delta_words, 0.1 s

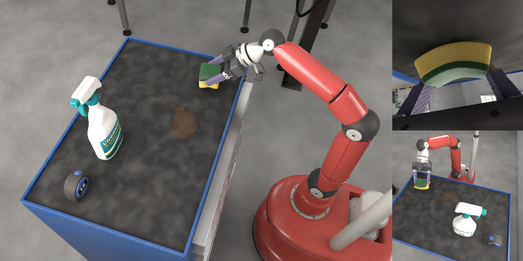R 52 790 760, -76 65 8, -11 -1 -99, 73. Camera 1787, 0 83 56, 100 0 0

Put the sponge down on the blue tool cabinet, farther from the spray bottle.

R right 1 down 11 away 2 tipaway 1 open 37
